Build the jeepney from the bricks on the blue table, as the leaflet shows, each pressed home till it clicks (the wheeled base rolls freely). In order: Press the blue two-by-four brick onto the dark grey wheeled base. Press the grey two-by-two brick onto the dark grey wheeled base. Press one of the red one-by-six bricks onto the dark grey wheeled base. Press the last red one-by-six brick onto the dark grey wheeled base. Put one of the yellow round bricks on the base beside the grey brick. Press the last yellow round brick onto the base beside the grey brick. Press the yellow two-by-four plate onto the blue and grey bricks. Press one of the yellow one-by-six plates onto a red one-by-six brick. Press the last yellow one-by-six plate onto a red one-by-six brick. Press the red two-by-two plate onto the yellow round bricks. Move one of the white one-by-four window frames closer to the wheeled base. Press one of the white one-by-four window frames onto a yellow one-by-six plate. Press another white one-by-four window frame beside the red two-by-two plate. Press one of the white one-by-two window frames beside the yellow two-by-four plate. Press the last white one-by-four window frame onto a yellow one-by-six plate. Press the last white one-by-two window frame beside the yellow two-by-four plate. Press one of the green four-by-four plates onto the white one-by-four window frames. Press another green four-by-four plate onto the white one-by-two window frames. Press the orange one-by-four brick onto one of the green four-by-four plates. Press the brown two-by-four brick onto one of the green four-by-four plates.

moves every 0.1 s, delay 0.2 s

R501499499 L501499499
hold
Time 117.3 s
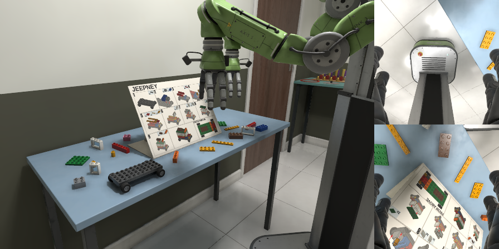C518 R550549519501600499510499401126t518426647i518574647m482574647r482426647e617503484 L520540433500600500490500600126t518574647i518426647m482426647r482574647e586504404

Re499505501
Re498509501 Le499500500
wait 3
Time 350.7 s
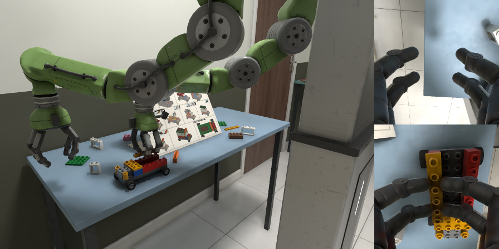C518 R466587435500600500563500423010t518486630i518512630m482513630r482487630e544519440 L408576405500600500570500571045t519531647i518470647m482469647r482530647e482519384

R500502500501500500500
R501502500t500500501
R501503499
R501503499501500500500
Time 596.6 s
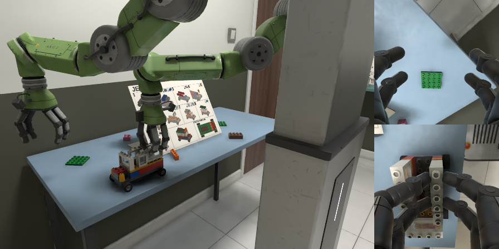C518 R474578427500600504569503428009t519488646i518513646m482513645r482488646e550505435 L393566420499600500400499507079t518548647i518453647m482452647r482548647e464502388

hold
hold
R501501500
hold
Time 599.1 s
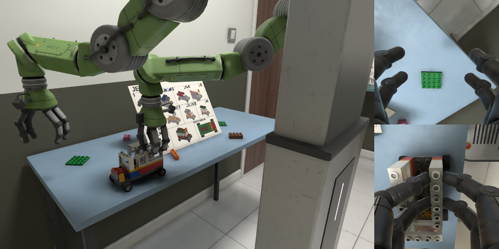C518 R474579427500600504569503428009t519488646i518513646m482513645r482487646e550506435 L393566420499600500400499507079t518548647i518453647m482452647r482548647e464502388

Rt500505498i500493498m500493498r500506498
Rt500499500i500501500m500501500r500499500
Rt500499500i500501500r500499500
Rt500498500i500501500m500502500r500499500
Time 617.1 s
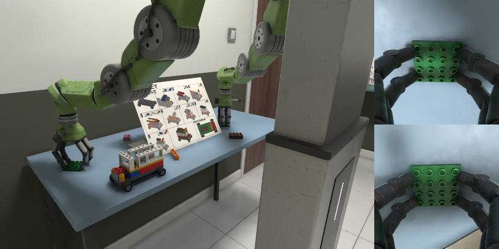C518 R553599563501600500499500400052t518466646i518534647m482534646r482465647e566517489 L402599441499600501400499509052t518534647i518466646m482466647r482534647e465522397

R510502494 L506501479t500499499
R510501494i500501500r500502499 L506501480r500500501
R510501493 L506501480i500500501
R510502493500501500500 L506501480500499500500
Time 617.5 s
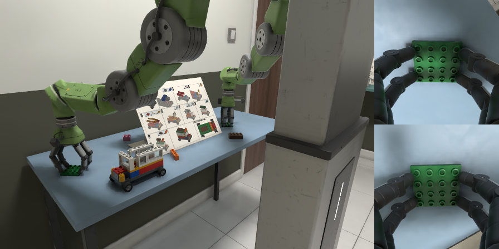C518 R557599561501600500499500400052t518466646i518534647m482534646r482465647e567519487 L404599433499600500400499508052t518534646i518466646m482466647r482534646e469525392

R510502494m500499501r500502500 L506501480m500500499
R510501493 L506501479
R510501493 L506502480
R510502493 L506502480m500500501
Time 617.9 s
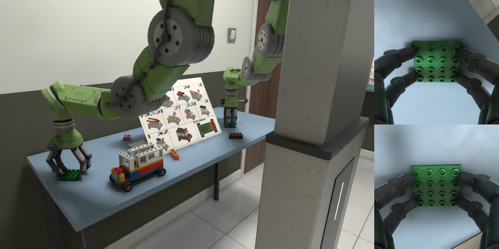C518 R561599559500600500498500400052t518466646i518534647m482534647r482466646e569520484 L406599425499600501400499507052t518534646i518466647m482466646r482534647e473528387

R510502494m500499500 L507502481t500499501m500500501
R510502494 L507502481500499499500
R510502494r500501501 L507502481i500500499
R510502493i500500501 L508502482
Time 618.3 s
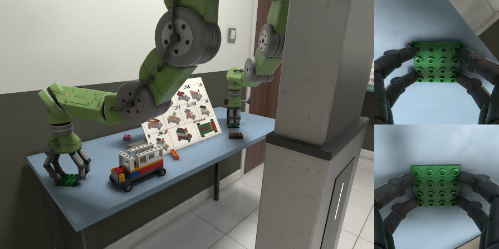C518 R565599557500600500498500400052t518466646i518534647m482534647r482466646e571521482 L408599417499600501400499507052t518534647i518466647m482466647r482534647e477529383

R510502493 L509502483
R510502493t500501500i500499500 L509502483499500500500
R510502493m500500499 L509502483
R510502493 L510502483
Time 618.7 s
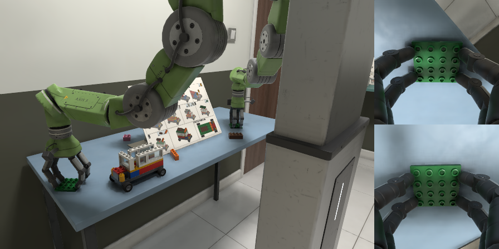C518 R569598556500600500498500400053t518466647i518534647m482534647r482466647e572522479 L411599410499600501400499506052t518534647i518466646m482466647r482534647e482531379

R510502493 L510502484
R510502493499501499500 L510502485500499499500
R511502493 L510502485
R511502494 L510502485t500500499i500501501
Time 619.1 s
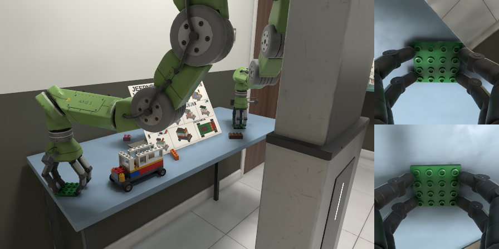C518 R572599554500600500497500400052t518466647i518534647m482534646r482466647e574523477 L414599404499600501400499506052t518534647i518466646m482466647r482534647e487532377

R510502494t499501501r500501500 L511502486r500500499
R510502494m500500501 L511502487
R510502493i500499499 L511501487
R511502493t500501500 L511501487i500501500m500499500r500499500
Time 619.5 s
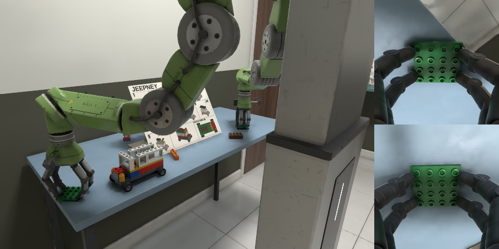C518 R577598552501600500497500400052t518466647i518534647m482534646r482467647e575524476 L419599398499600501400499505052t518534646i518466647m482466647r482535646e491532374

R511502493t501501499 L510501488
R510502493 L511502488
R510502494i500500501 L511501488
R510502494500501500500 L511501488r500499501
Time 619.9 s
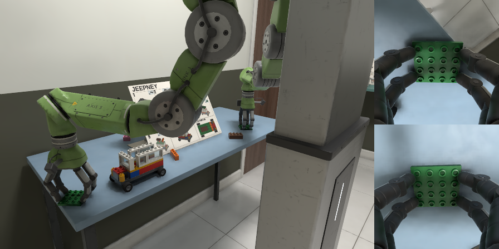C518 R581599550501600500497500400051t518466647i518534646m482534647r482467647e576525474 L422599394499600501400499505052t518535646i518466647m482466647r482534646e496533372

R510502494 L511501487t501499501
R509502494 L511501487t501498501
R508502494m500500499r500500499 L511502488500499500500
R507502494 L511502488t500498500r500499500
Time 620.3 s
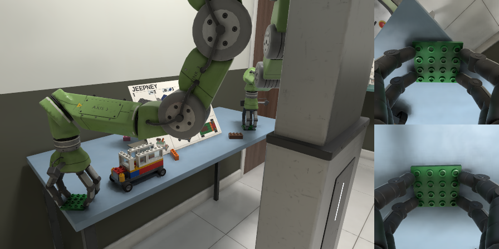C518 R584599548501600500496500400052t518466647i518534647m482534647r482467647e577525472 L426599389499600501400499505052t519534647i518466647m482466647r482534647e501533371

R505502495 L511502488
R504501497r500500501 L510502488r500499500
Rr500500501 L509502489i500500499m500501500
Ri500501500 L508502491
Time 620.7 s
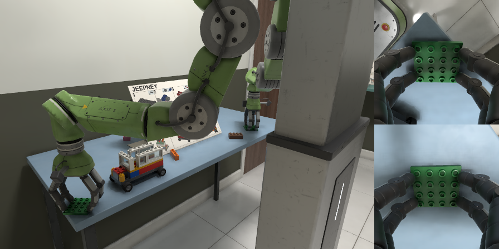C518 R586599547501600500496500400052t518466647i518534647m482534646r482466646e578525471 L430599385499600501400499504052t519534647i518466647m482465647r482534647e506533370

Rm500500501 L507502493
L505502494i500501500
Lt499499499
hold
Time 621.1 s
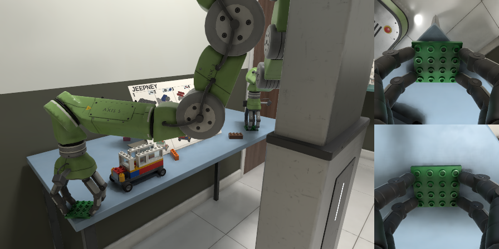C518 R587599547501600500496500400052t518466647i518534647m482534647r482466646e578525471 L432599382499600501400499504052t519534647i518466646m482466647r482534647e508533370

hold
L502502498
L502502496
Ri500499500 L502501494
L502501493i500501501
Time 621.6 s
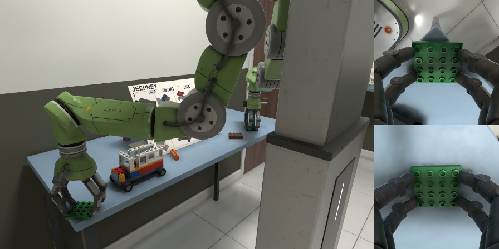C518 R587599547501600500496500400052t518466647i518534647m482534647r482466646e578525471 L432599381499600501400499504052t518534646i518466646m482466647r482534647e509533370

L501502492t501499500
Rt501500500 L501502491
Rm500499500 L501502490i500502500
Rr500499501 L502502490m500501500
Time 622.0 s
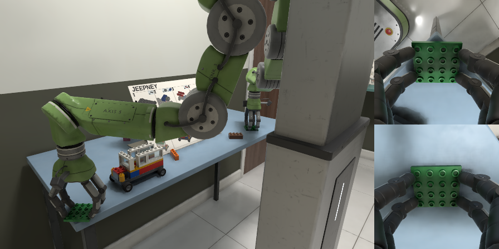C518 R587599547501600500496500400052t518466647i518534647m482534647r482466647e578525471 L433599379499600501400499504052t518534646i518466647m482466647r482534647e509533370

L502502490
L501502490t500499501
Rt499501500r500499500 L501502490
L501502492
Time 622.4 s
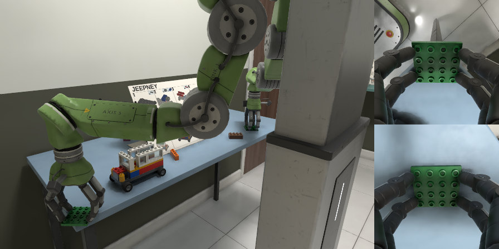C518 R587599547501600500496500400052t519466647i518534647m482534647r482466647e578525471 L433599375499600501400499504052t519534646i518466647m482466647r482534647e509533370

L501502494
L501502495
hold
Lm500502500
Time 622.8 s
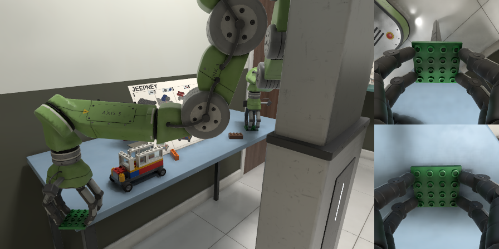C518 R587599547501600500496500400052t518466647i518534647m482534647r482466647e578525471 L433599373499600501400499504052t519534647i518466647m482466647r482534647e509533371

hold
Rm500500499 Lt500499499
Ri500499500
L501501499r500500501
hold
Rm500500501 L501500499i500502499
L501499499
L501499499m500500499r500500499
Lt499502500i500498500m500497500r500502499
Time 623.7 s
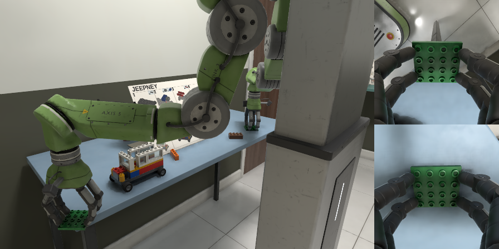C518 R587599547501600500496500400052t518466647i518534647m482534646r482466647e578525471 L433599372499600501400499504051t519534646i518467646m482467647r482534647e510533371

Lt499509500i500491500m500491500r500509499
Lt500513500i500487500m500487500r500513500
Lm500489500r500510500
Rt501501500 Li500493500
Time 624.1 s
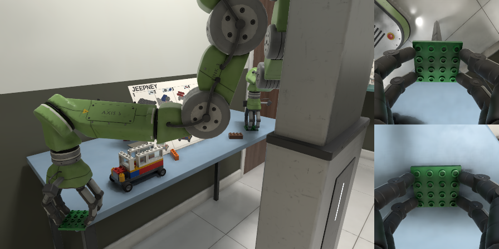C518 R587599547501600500496500400052t518466647i518534647m482534647r482466647e578525471 L433599372499600501400499504060t518539646i518463646m482463647r482538646e510532371

Lt500501500r500502500
hold
Rt500501500
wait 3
L500501499
L500502499
L501502498
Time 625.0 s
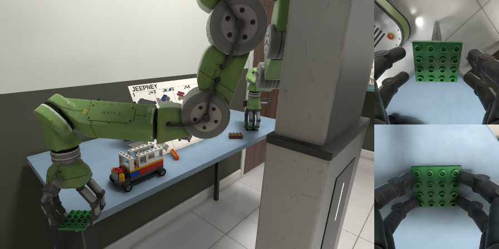C518 R587599547501600500496500400052t519466647i518534647m482534647r482466647e578525471 L433599372499600501400499504076t518546646i518454646m482454647r482546647e510533371

Rt499501500 L501502498
hold
hold
hold
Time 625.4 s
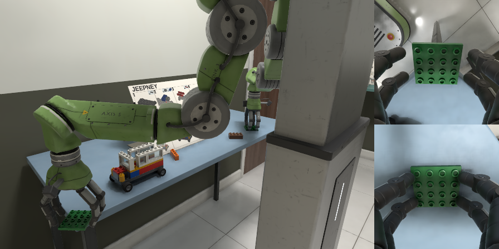C518 R587599547501600500496500400052t518466647i518534647m482534647r482466647e578525471 L433600372500600501400499504076t518546646i518454646m482454647r482546647e510533371

hold
L500501499
Rr500501500
Rr500501500 L500502499
Rt501501500r500501500
Rr500500501 L501502499
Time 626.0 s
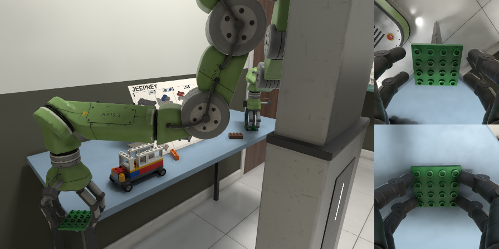C518 R587599547501600500496500400052t518466647i518534647m482534647r482466647e578525471 L433600372500600501400500504076t518546646i518454646m482454647r482546647e509533371

Rt501501499r500500501
Rr500500501 L500502499
Rr500500499
Rt500501500
